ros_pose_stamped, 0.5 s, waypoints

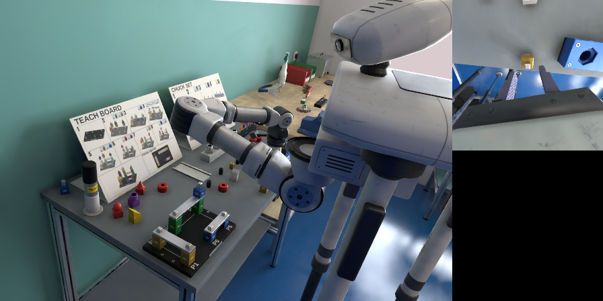R 376 -330 973, 0 -1 -100, 18 -98 1, 46. Base. Camera 236 703 1579, 26 -85 -47, -93 -36 12
pose: {position: {x: 0.3764, y: -0.3300, z: 0.9732}, orientation: {x: 0.996, y: 0.089, z: 0.000, w: 0.003}}
gripper: {position: 0.0461}
base: {forward: 0.0000, left: 0.0000, turn_left: 0.000}

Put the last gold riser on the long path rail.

pose: {position: {x: 0.3822, y: -0.3302, z: 0.9213}, orientation: {x: 1.000, y: -0.030, z: 0.001, w: 0.002}}
base: {forward: -0.0002, left: 0.0000, turn_left: 0.000}
